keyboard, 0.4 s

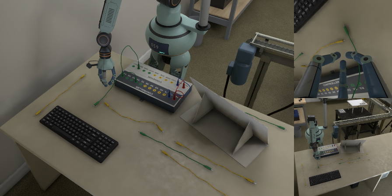R -227 1030 1124, -3 95 -30, 9 31 95, 16, tips 0 -16 146, 14 8 147, -14 8 147. Base. Camera 1147, 0 71 70, 100 0 0

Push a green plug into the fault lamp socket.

> a16 f9 s4 k6 e4 j1 x1
